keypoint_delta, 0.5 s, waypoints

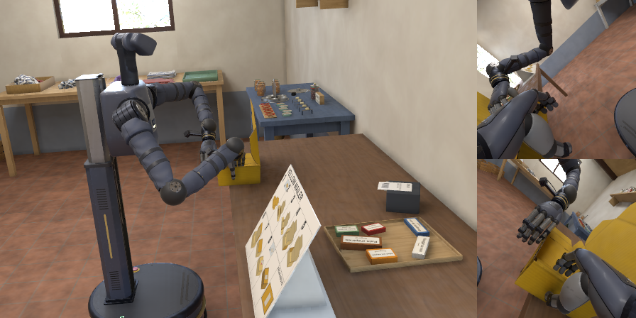R -65 687 1943, 0 96 27, -3 -27 96, 44, tips 16 20 124, 21 78 125, 4 79 125, -13 81 122, -28 75 109. L -185 705 2052, 3 96 -26, 4 26 96, 72, tips 15 -3 124, 21 -90 125, 4 -91 125, -12 -92 122, -28 -94 107. Base. Camera 1517, -2 31 95, 100 6 0

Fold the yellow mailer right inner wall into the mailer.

R500499515500495486501519447t500505500i500493500m500496500r500499500l500497500 L500500500501501504500499495t500500500i500500500m500500499r500499500l499499499 B500500500
